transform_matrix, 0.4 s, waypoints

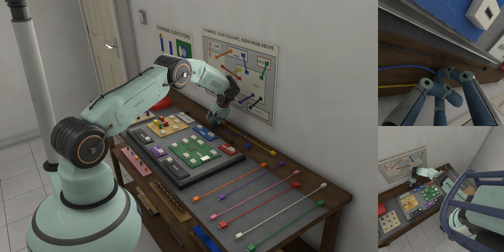R 651 286 19, 3 47 -88, 7 88 47, 10, tips 0 28 99, 6 -2 141, -5 -1 141. Base. Camera -118 -802 758, 43 76 -49, 84 -53 -8
matrix: -0.997 0.067 0.033 0.651 0.075 0.880 0.469 0.286 0.003 0.470 -0.883 0.019; gripper: 0.010; thumb: 0.000 0.028 0.099; index: 0.006 -0.002 0.141; middle: -0.005 -0.001 0.141
base: 0.000 0.000 0.000

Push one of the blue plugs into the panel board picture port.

matrix: -0.997 0.066 0.037 0.651 0.076 0.879 0.470 0.286 -0.001 0.472 -0.882 0.012; gripper: 0.009; thumb: 0.000 0.028 0.102; index: -0.005 -0.002 0.136; middle: 0.004 -0.003 0.136
